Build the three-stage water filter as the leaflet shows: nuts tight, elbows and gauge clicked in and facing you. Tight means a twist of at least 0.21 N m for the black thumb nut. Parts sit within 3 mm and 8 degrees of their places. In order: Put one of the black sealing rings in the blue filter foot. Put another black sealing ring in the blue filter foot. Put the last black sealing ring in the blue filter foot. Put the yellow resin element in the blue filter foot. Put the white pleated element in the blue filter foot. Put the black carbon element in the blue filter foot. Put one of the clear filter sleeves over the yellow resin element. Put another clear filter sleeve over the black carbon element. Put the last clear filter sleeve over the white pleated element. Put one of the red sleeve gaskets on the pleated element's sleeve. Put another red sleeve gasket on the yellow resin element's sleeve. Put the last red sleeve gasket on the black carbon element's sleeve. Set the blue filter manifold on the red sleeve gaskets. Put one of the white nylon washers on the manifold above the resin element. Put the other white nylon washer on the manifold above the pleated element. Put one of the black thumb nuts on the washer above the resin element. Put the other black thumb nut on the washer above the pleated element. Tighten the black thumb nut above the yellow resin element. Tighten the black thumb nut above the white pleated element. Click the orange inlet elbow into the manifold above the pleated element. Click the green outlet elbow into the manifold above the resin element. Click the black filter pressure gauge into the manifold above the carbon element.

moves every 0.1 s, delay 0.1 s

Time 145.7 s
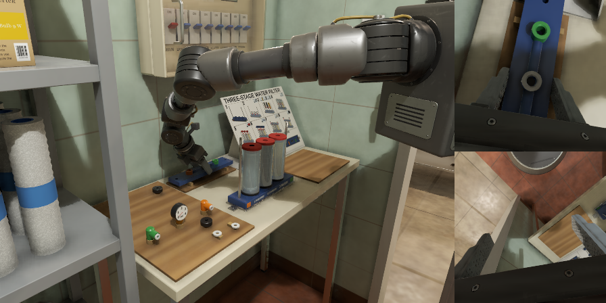C520 R643519491500600500405500469110e704441513 L479615521539581543574500433057e481521442

L514484472
L521486461
L526483457
L529477460
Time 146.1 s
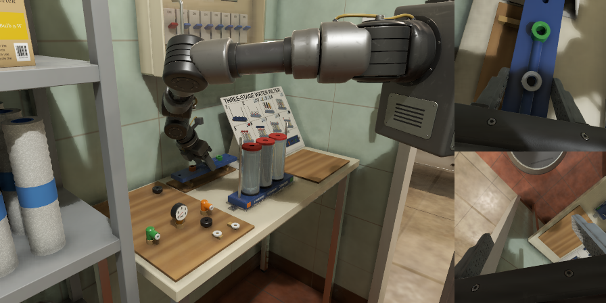C520 R643519490500600500405500469110e704441513 L485609509538581544575501433057e475515425

L530469467500500499500
L529459483
L526453496
L524450506
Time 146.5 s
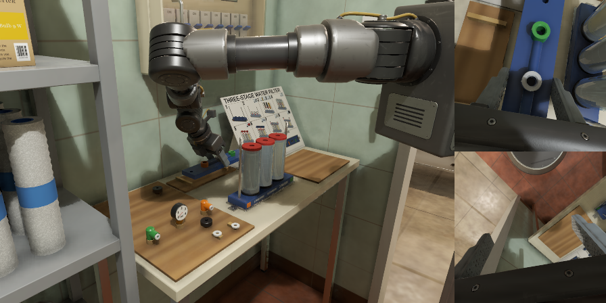C520 R643519490500600500405500469110e704441513 L497596498538581544575501434057e474509410

L524449510
L526451511
L530453508
L537458499
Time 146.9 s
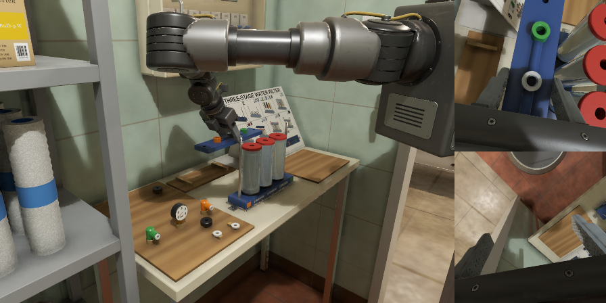C520 R643519491500600500405500469110e704441513 L507576501539581544575500434057e474504410

L542466490e501489497
L544477482e501490494
L543487479
L532500482
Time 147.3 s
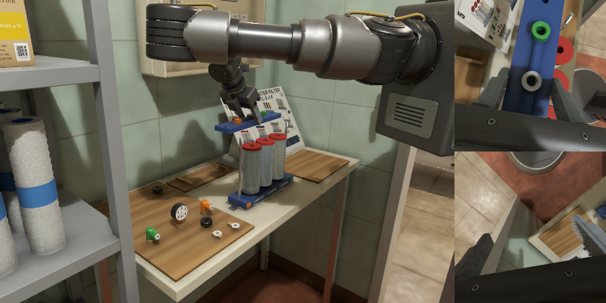C520 R643519490500600500405500469110e704441513 L523564496538581544575500434057e474500408

L519508488
L507508495
hold
hold
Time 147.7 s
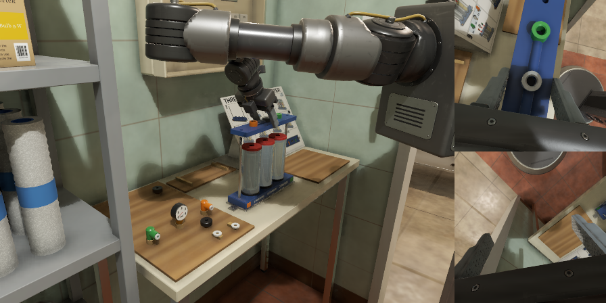C520 R643519490500600500405500469110e704441513 L530566492539581544575500433057e474502408

hold
hold
hold
hold
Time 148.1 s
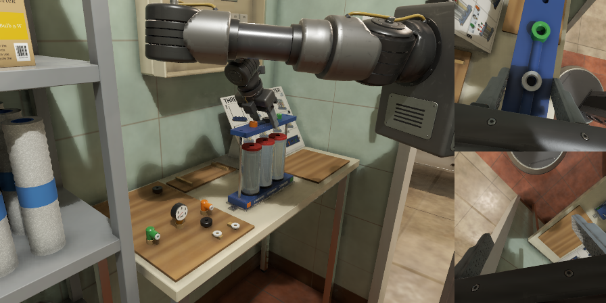C520 R643519490500600500405500469110e704441513 L530566492539581544575500433057e474502407

L500501500
L501502500501500500500
L501504500
L501505499
L500505499
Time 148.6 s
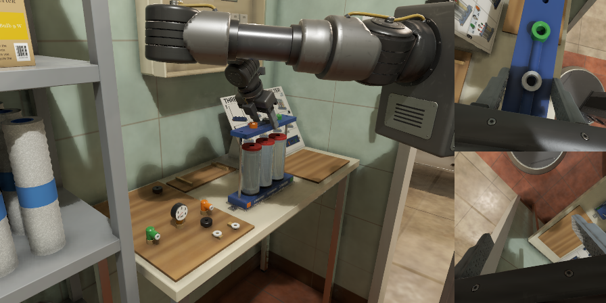C520 R643519490500600500405500469110e704441513 L530568492539581544575501433057e474502407

L500505499
L500505500
L500506500
L500506500
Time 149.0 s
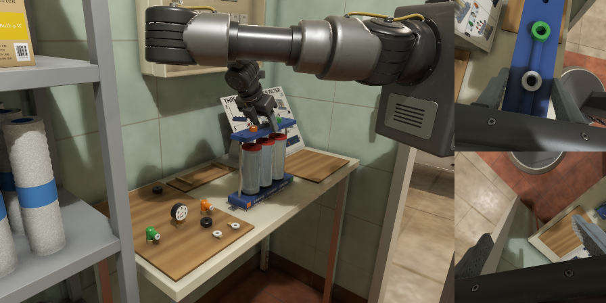C520 R643519490500600500405500469110e704441513 L530570492539581544575500434057e474503408

L500505500
L500505500
L500505500
L501505499
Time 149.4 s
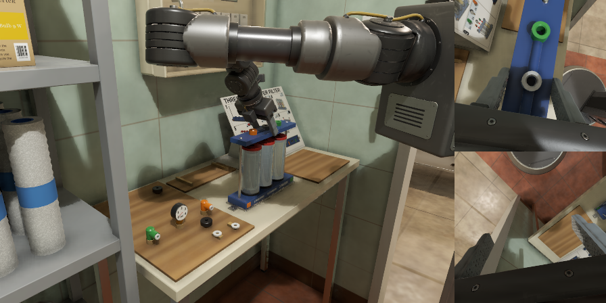C520 R643519490500600500405500469110e704441513 L530573492539581544575500433057e474504408

L501505499
L500505500
L500505500
L500505500
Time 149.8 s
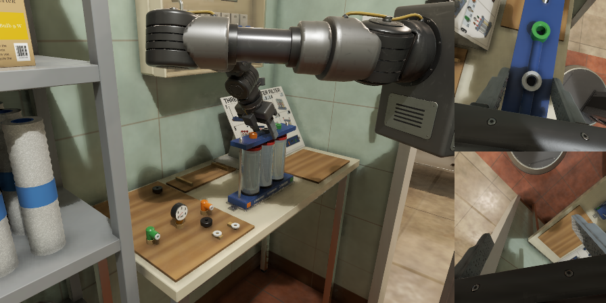C520 R643519490500600500405500469110e704441513 L530575492539581544575501433057e474505408

L500505500
L500504500
hold
hold
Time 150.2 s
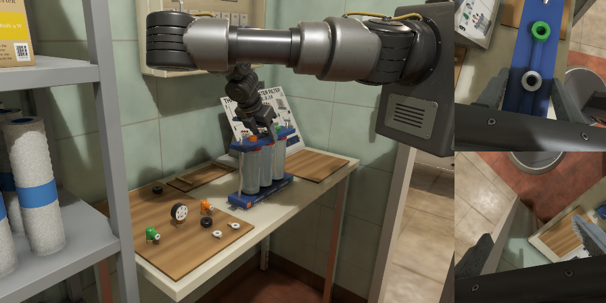C520 R643519490500600500405500469110e704441513 L530577492539581544575500433057e474505409

L500500499500500500515
L500501500
hold
L501500500
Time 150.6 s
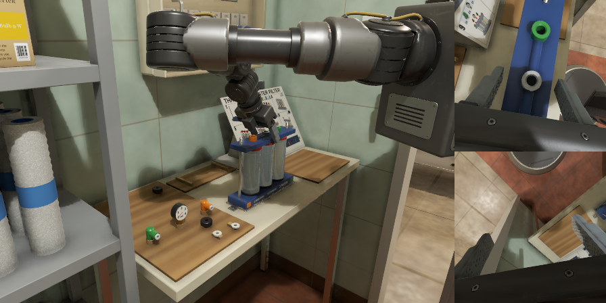C520 R643519490500600500405500469110e704441513 L530577492539581544575500433072e474505409

hold
R496499495 L498494497
R488498487 L494486493
R478498477 L492482491499500501500
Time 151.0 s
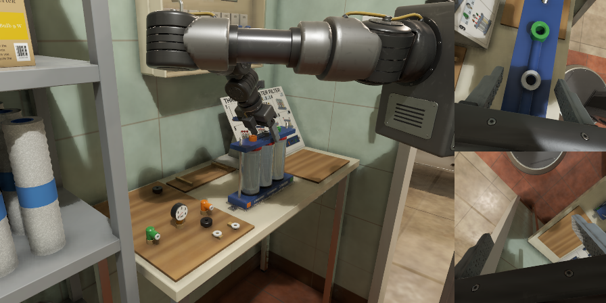C520 R642519488500600500405500469110e701440513 L530575491539581544575500433072e474505407

R469498469 L493482491498500502500
R464506470 L500485498494500505500
R464516477 L508488507490500508500
R468528487e450507500 L516490514487500511500
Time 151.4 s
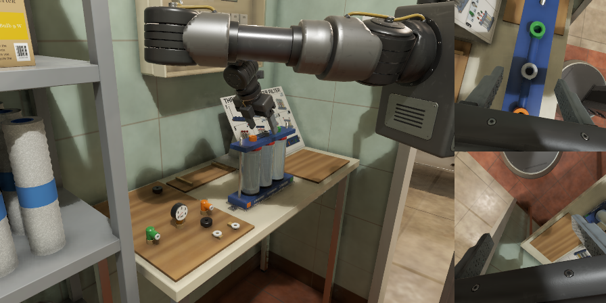C520 R628521477501600500405501469110e682438510 L529568489534586538575500433072e474500412

R473538497e454515505 L519492518486500513500
R478543503e459522510 L520493518485500513500e522461576
R481545506e463527512 L520494517485500513500
R484539506 L518492517485500513500
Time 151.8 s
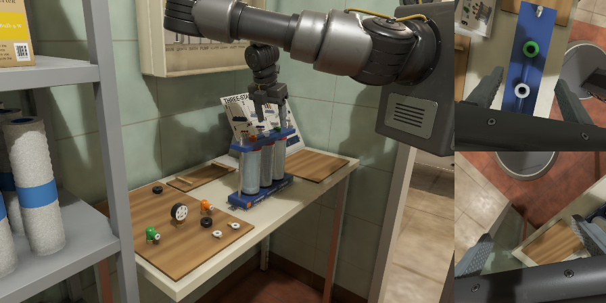C520 R618537477500600500405500469110e664445513 L537566496517597519575500434072e482486441

R489531505 L518491516485500513500e541466563
R494518504 L515490514488500511500e540469549
R499508502 L512491510491500508500e534474534
L507493505494500505500e523483520
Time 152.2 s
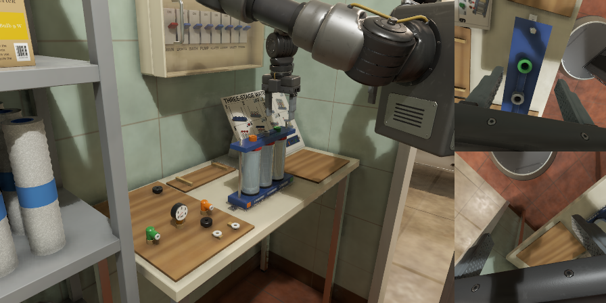C520 R615546479500600500405500469110e658451516 L543562502502600502575500434072e498474461

hold
hold
hold
L500500500
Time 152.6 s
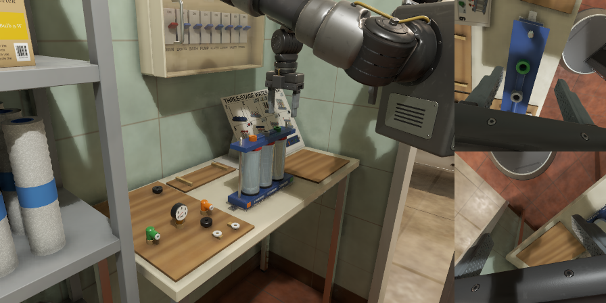C520 R614546478500600500405500469110e658451516 L543561502500600500575500434072e501472463

hold
hold
L501499500
R500499500 L501499500
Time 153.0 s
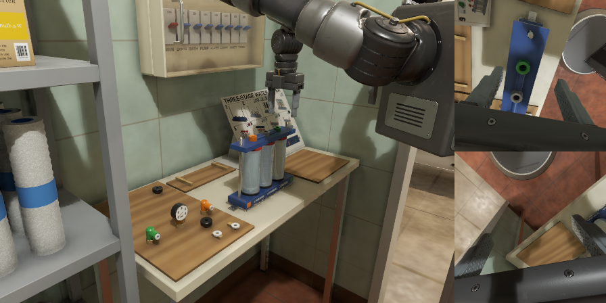C520 R615546478500600500405500469110e658451516 L544561502500600500575500433072e501472463

L501500500
hold
hold
hold
B501500502
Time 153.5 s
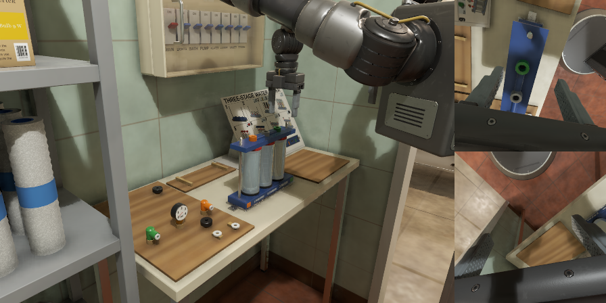C520 R615546478500600500405500469110e659451516 L544561503500600500575500433072e501472464

B507500511
B517500529
R499501502 L499501501 B528501550
L497502502 B535503569
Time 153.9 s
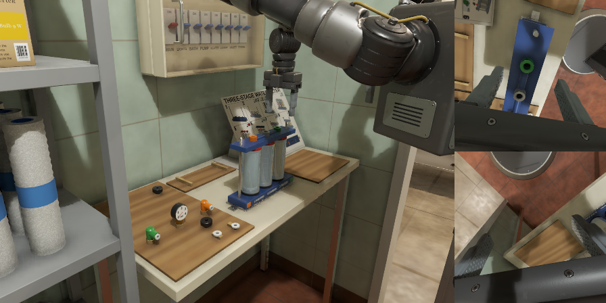C520 R610546482499600500407499465110e651451523 L538561503500600500578500437072e497472462

B539503576
B538504573
L500499498 B533503564
B525503550
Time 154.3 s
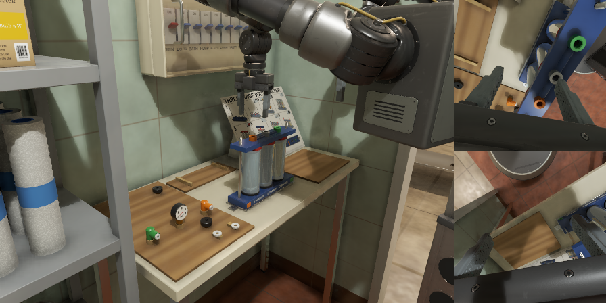C520 R590546491500600500415500448110e624451538 L515562498500600500588500453072e484472449

B514502529
B503502517
B492502520
B483501535
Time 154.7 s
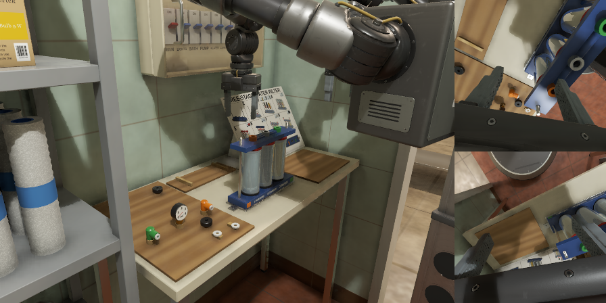C520 R585546491500600500419500441110e615451539 L510561491500600500592500460072e482472440

B476501552
B472500561
B472500563
B475500557
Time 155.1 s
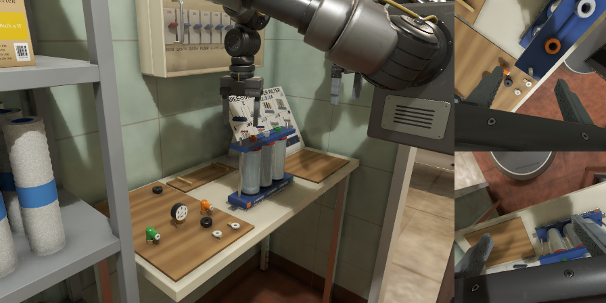C520 R583546474500600500430500429110e605451528 L509561462500600500597500475072e489472409

B481501543
B490501524
L500501504
L499501505
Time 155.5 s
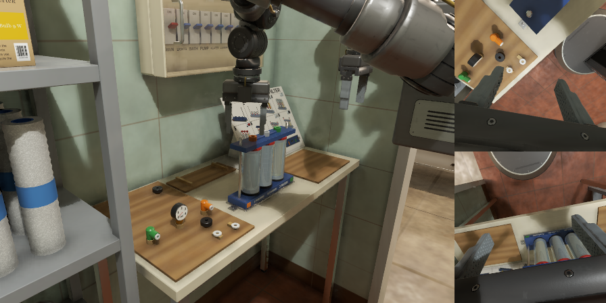C520 R583546466500600500436500423110e600451521 L511561448500600500599500484072e495472393

R499501503 L499501503
hold
L501499498
hold
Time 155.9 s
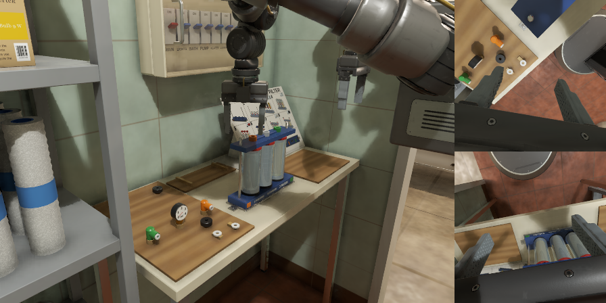C520 R583546467500600500436500424110e600451522 L511561450500600500599500483072e495472394

hold
hold
hold
hold
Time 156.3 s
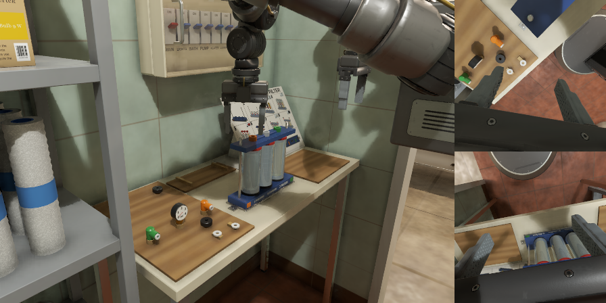C520 R583546467500600500435500424110e601451522 L510561450500600500599500483072e495472394

L500509496500495500500 B500500500
L498519493500490500468
L497530491500486500500
L497536490500483500500
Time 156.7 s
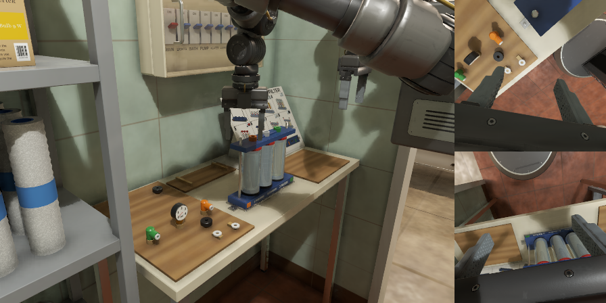C520 R583546467500600500435500424110e601451522 L510568448500600500600500495055e493477393

L498538490500482500500
L499539491500481500500
L500539491500481500500e493526499
L499539491500481500500e494524498
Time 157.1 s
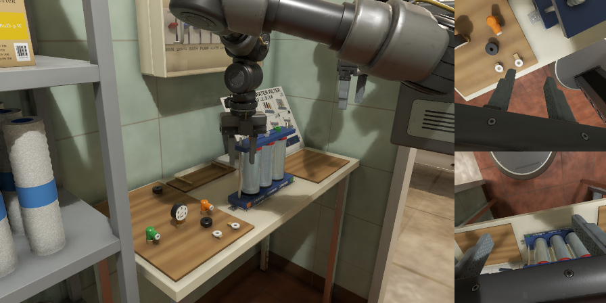C520 R583546467500600500435500424110e601451522 L509584444500600499598500521040e489488393

L499538490501482501500e495527497
L498538489501482501500e495529494
L496535485500482500500
L494532482500482500500
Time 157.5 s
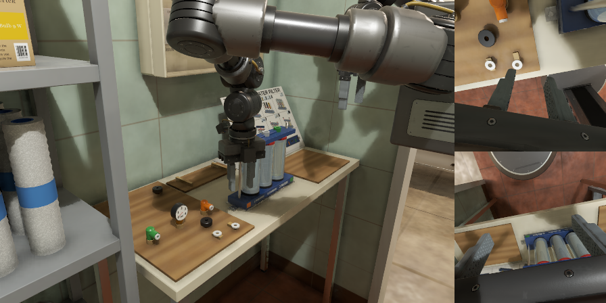C520 R583546467500600500435500424110e601451522 L508599439500600500589500546040e487499391

L493524484500485500500
L494516487500490500500
L497508492500495500500
hold
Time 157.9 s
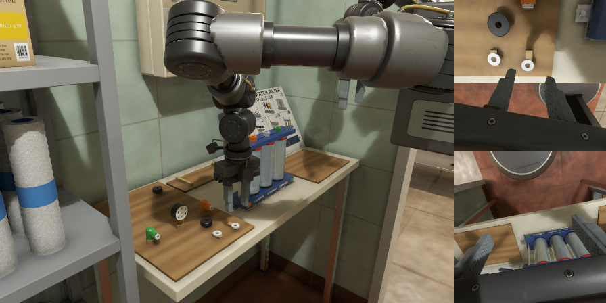C520 R583546467500600500435500424110e601451522 L506607433500600500581500559040e487505386

hold
hold
hold
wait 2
L499500500
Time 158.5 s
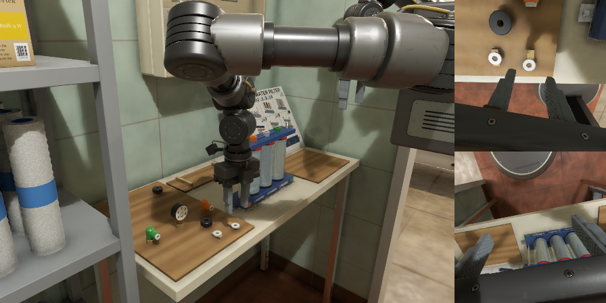C520 R583546467500600500435500424110e601451522 L506607433500600500581500559040e487505386

hold
hold
hold
L500514500
L500528500
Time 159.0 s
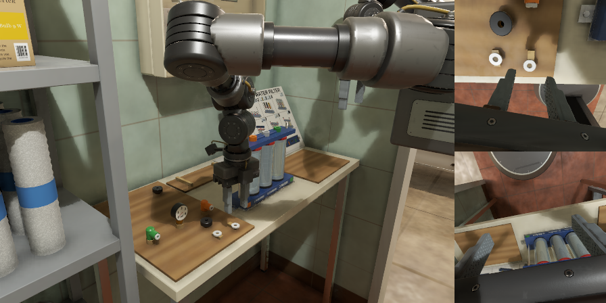C520 R583546467500600500435500424110e601451522 L505607433500600500581500559040e487506386

L500532499
L500526500
L500515500
hold
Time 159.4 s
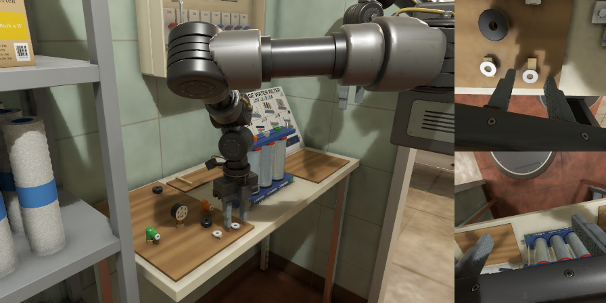C520 R583546467500600500435500424110e601451522 L505619433500600499581500559040e487514388

hold
L501499500501500501472
hold
L500500500500500500500
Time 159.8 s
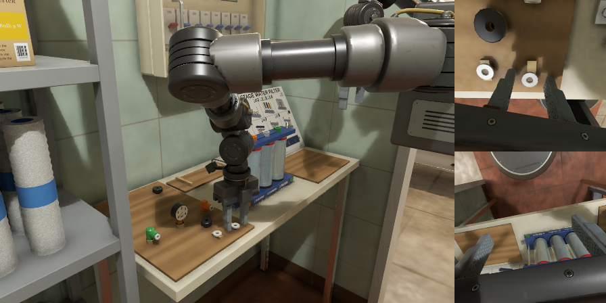C520 R583546467500600500435500424110e601451522 L505620433500600500581500559040e487514387

hold
hold
hold
L500500500500500500492
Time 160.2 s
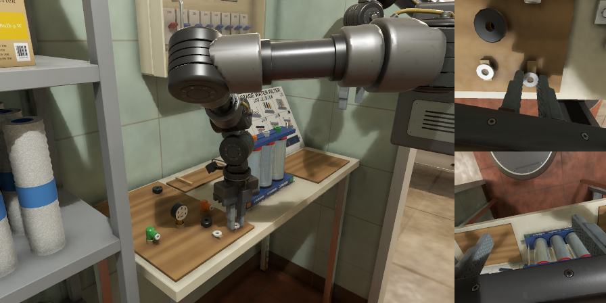C520 R583546467500600500435500424110e601451522 L505620433500600500581500559020e487514387

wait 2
L501489501e500490502
L503478504e499482502
Re500500499 L509469514e500478512
L517467524e502480524
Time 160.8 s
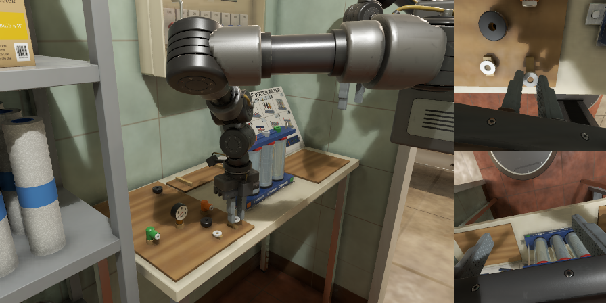C520 R583546467500600500436500424110e600451522 L507613435500600501581500559020e487509389

L523464534e504477535
L527466538e507476542
L528467539e510475544
L529468539
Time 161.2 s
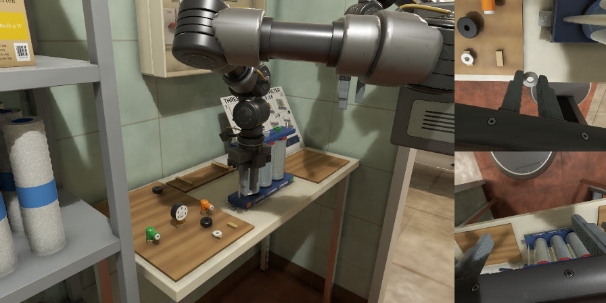C520 R583546467500600500435500424110e601451522 L517598450500600500581500559020e490499405

L531469538
L533470538
L534470538
L535472539
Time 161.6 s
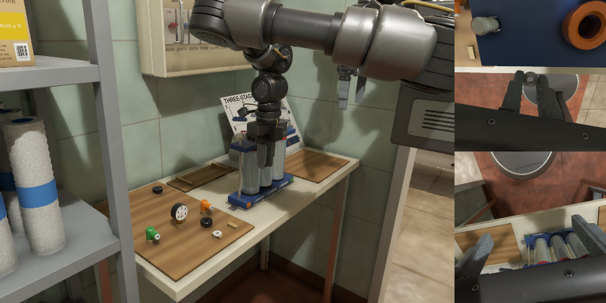C520 R583546467500600500435500424110e600451522 L530586465500600500581500559020e497490422

L535473539e527478540
L533474541
L530475543
L527477546
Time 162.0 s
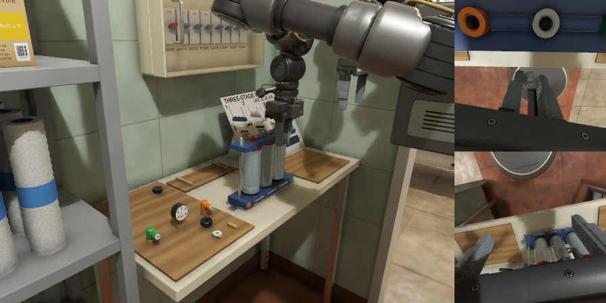C520 R583546467500600500435500424110e601451522 L544575482500600500581500559020e509483438

L521479549
L514481552e539480532
L507483554e541482531
L503488552e538491528
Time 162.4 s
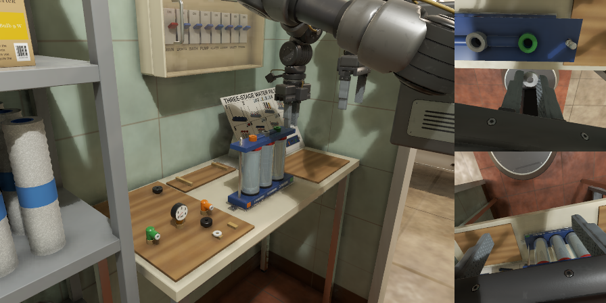C520 R583546467500600500435500424110e601451522 L550567502500600499581501559020e524476451

L501498538
L498507522
L497507509
hold
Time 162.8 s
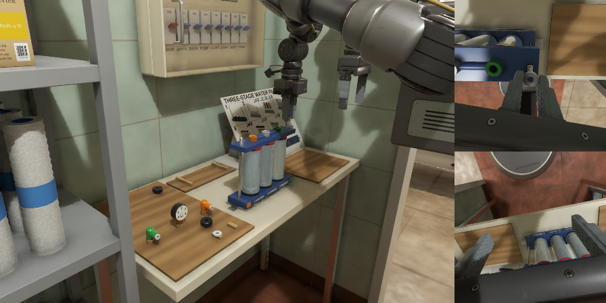C520 R583546467500600500435500424110e601451522 L550568514500600500581500559020e532478458

hold
hold
L501500500
hold
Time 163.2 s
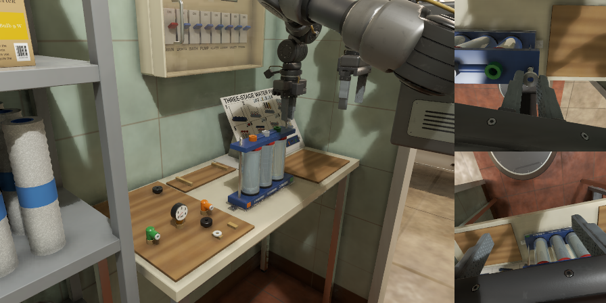C520 R583546467500600500435500424110e601451522 L550568513500600500581500559020e532478458

L500501500
L499502500
L499504500
L499505501
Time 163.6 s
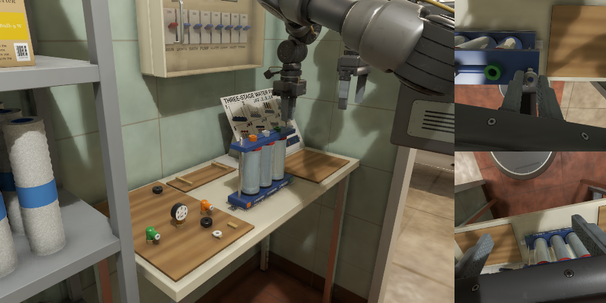C520 R583546467500600500435500424110e601451522 L550569514500600500581500559020e532479458

L499506501
L500506500
L500506500
L500506500
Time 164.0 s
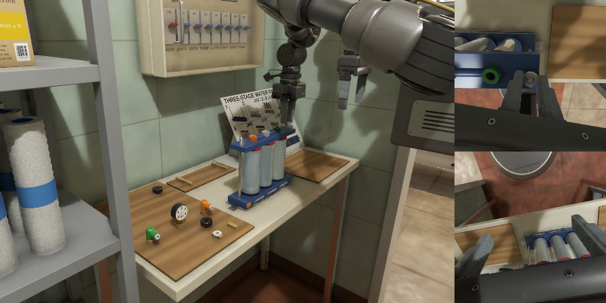C520 R583546467500600500435500424110e601451522 L550571514500600500581500559020e531480458

L500506500
L500506500
L500506500
L500506500
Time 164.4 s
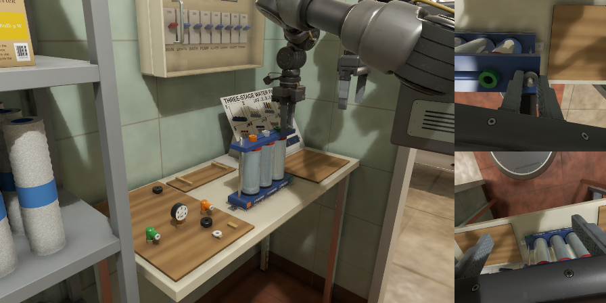C520 R583546467500600500435500424110e601451522 L550574514500600500581500559020e531482459

L500505500
L500503500
hold
hold
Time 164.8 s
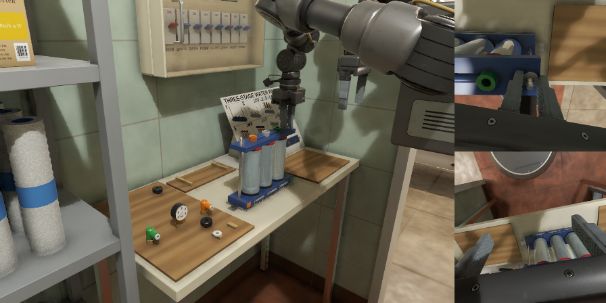C520 R583546467500600500435500424110e601451522 L550575514500600500581500559020e531483459

L500501499499500500514
hold
hold
hold
L501498501
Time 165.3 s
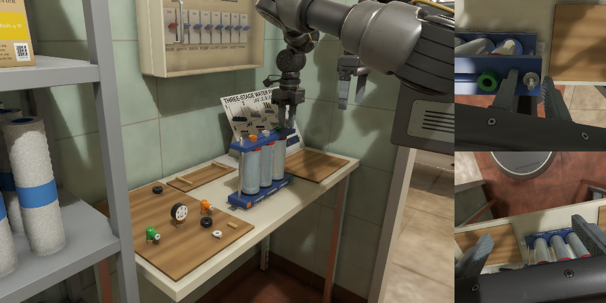C520 R583546467500600500435500424110e601451522 L550575514500600499581501559034e531483459

L501489501
L500480499
L499476493501499500500
L497478485
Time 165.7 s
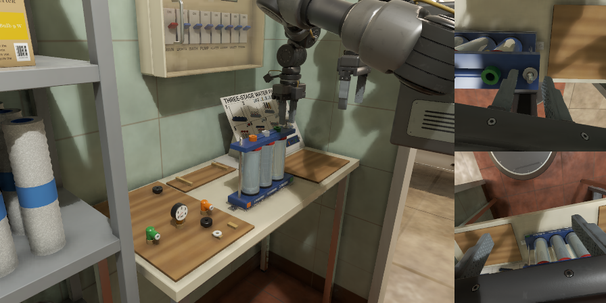C520 R583546467500600500435500424110e601451522 L550569513500600500580500559034e531479457

L494487469500498500500
L491496456
L488504448499498500500
L486509447500498500506e466500465
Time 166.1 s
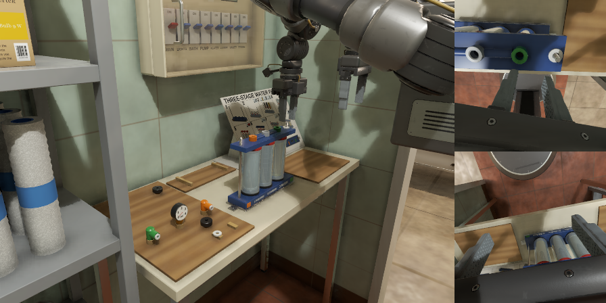C520 R583546467500600500435500424110e601451522 L546566497499600500579500561034e519475446

L484515448500497500500e467504465
L482519451e469508466
L479522455499498499500
L476525457499498499500
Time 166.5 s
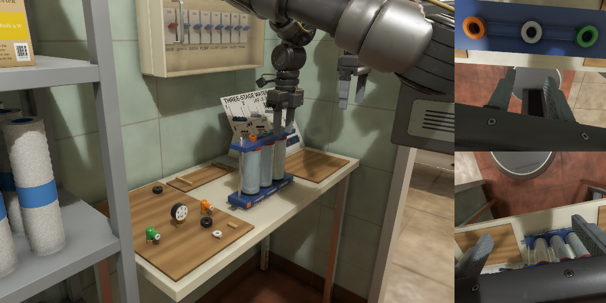C520 R583546467500600500435500424110e601451522 L539573477499600500577500564040e506478432

L472528460499497500500
L471528463500497500500
L470528464500497500500
L469528464500498500500e481518462
